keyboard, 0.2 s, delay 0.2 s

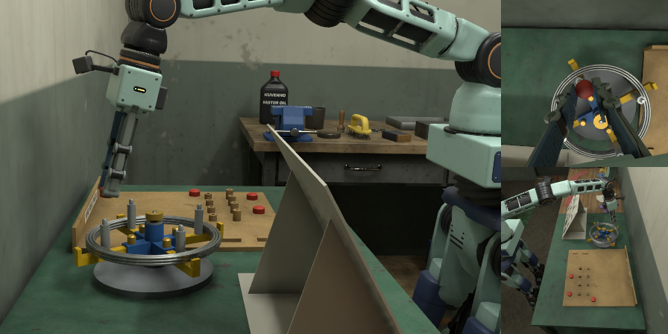R -213 225 918, -22 97 -9, -39 0 92, 27. Base. Camera 1249, 1 21 98, 100 -4 0

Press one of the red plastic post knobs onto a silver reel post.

> f1 s3 x12
